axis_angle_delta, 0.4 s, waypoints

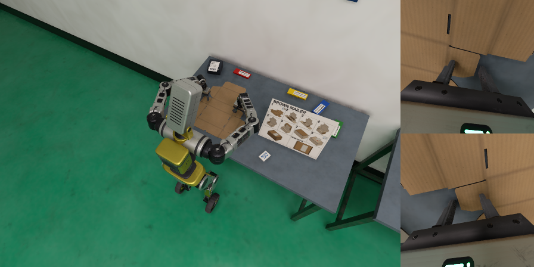R 559 -118 19, 0 7 -100, -1 100 7, 56. L 558 206 18, 0 -8 -100, -1 100 -8, 56. Base. Camera -351 -491 1459, 37 33 -87, 54 -84 -9

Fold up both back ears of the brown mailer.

right position: 0.0 1.1 -0.6; rotation: -0.08 -0.99 -0.09 0.2
left position: -0.1 -1.1 -0.6; rotation: 0.04 -1.00 0.01 0.2
base: 0.0 0.0 0.0
